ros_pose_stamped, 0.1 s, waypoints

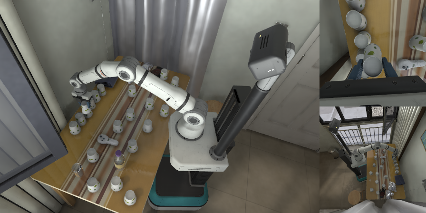R 708 -215 175, 0 1 -100, -95 31 1, 47. Base. Camera 333 649 1297, -8 -61 -79, -100 1 9
pose: {position: {x: 0.7075, y: -0.2147, z: 0.1749}, orientation: {x: -0.589, y: 0.808, z: 0.004, w: 0.000}}
gripper: {position: 0.0475}
base: {forward: 0.0000, left: 0.0000, turn_left: 0.000}

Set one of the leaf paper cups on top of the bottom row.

pose: {position: {x: 0.7066, y: -0.2146, z: 0.1758}, orientation: {x: -0.587, y: 0.810, z: 0.001, w: 0.002}}
gripper: {position: 0.0463}
base: {forward: 0.0127, left: 0.0000, turn_left: 0.000}
